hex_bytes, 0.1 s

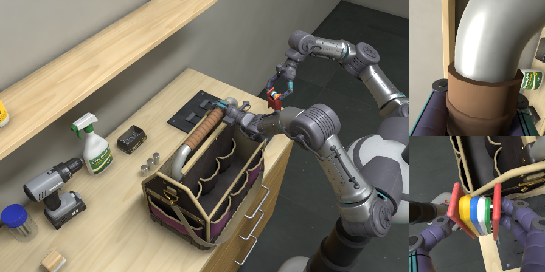R 228 730 840, -38 83 -41, -73 0 68, 30, tips 0 -20 95, 8 22 96, -8 21 96. L 30 733 795, -76 8 65, 7 100 -5, 0, tips 0 -4 88, 8 8 90, -8 9 89. Camera 1104, 0 74 67, 100 -1 0

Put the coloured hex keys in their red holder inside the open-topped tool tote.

8B47A584F7F07FC81BCF58008008008008008008008008007ED8047ED800800800FFF80081A8198007E68158007E6819
